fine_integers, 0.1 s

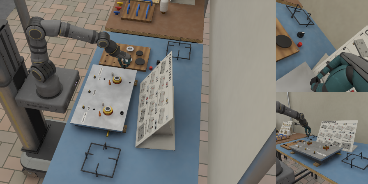R 477 116 120, -1 1 -100, 98 20 0, 5, tips 13 26 104, 13 49 105, 5 37 53. Base. Camera 713 -1008 1229, -9 65 -76, 98 17 3
47737,11556,11951,-19859,-24209,-38,457,1314,2607,10418,1337,4915,10533,550,3734,5314,0,0,0

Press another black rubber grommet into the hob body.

50880,7713,10491,-20901,-23454,-40,0,1385,3752,10122,1473,3739,10116,544,3733,5300,0,1,0
